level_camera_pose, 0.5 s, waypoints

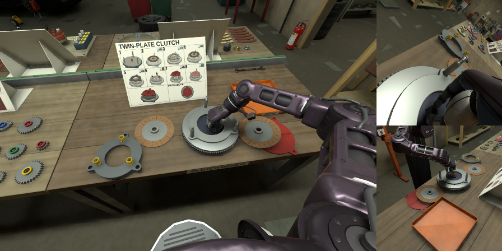R 108 511 379, 0 100 -1, -98 0 -20, 5, tips 13 27 105, 13 52 105, 5 36 62, -8 34 55, -18 33 50. Base. Head -13 52. Camera 1432, 0 79 62, 100 0 0
R527628345500600499402500480005t500500500i500500500m500500500r500500500l500500500 B500500500 E500500

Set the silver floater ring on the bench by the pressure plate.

R527629345500600499402500480000t501511497i502489497r500500499
